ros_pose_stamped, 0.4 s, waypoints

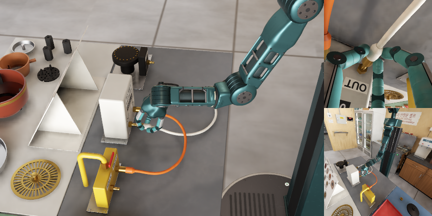R 546 38 862, 32 -2 -95, 10 100 1, 18, tips 0 -24 156, 12 7 153, -12 7 154. Base. Camera 363 1191 2070, 8 -72 -69, -100 -8 -3
pose: {position: {x: 0.5457, y: 0.0385, z: 0.8619}, orientation: {x: 0.050, y: 0.985, z: -0.001, w: 0.165}}
gripper: {position: 0.0175}
thumb: {thumb_x: 0.0000, thumb_y: -0.0239, thumb_z: 0.1564}
index: {index_x: 0.0121, index_y: 0.0070, index_z: 0.1528}
middle: {middle_x: -0.0115, middle_y: 0.0067, middle_z: 0.1538}
base: {forward: 0.0000, left: 0.0000, turn_left: 0.000}

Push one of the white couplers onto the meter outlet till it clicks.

pose: {position: {x: 0.5567, y: 0.0380, z: 0.8628}, orientation: {x: 0.048, y: 0.985, z: -0.001, w: 0.164}}
gripper: {position: 0.0030}
thumb: {thumb_x: 0.0000, thumb_y: 0.0016, thumb_z: 0.1463}
index: {index_x: 0.0015, index_y: 0.0012, index_z: 0.1465}
middle: {middle_x: -0.0058, middle_y: 0.0038, middle_z: 0.1514}
base: {forward: -0.0001, left: 0.0000, turn_left: 0.000}
